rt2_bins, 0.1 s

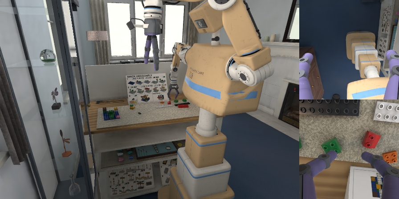R -53 -685 62, 0 0 -100, 100 9 0, 43, tips 0 -30 146, 0 30 146. L 395 182 546, 5 0 -100, 0 -100 0, 126, tips 0 75 146, 0 -74 147. Base. Camera 552 792 641, -23 -91 -35, -97 24 -1

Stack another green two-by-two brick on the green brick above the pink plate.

0 128 128 128 128 128 128 167 128 128 128 128 128 128 129 128 128 128 128 128 0 128 128 128 128 128 128 108 128 128
